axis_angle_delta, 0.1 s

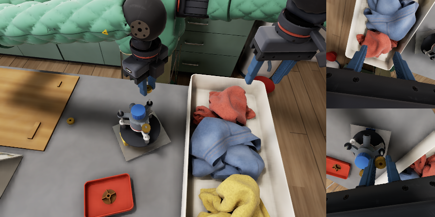R 636 102 1038, 0 0 -100, -82 57 0, 22. L 648 378 1132, -1 0 -100, 17 -99 0, 56. Base. Camera 1002 172 1470, -57 -4 -82, -11 99 3

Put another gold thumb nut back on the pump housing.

right position: 0.0 0.1 -0.7; rotation: -0.40 -0.04 -0.92 0.1; gripper: 0.0
left position: 0.0 0.1 0.0; rotation: -0.97 -0.25 0.04 0.1
base: 0.0 0.0 0.0
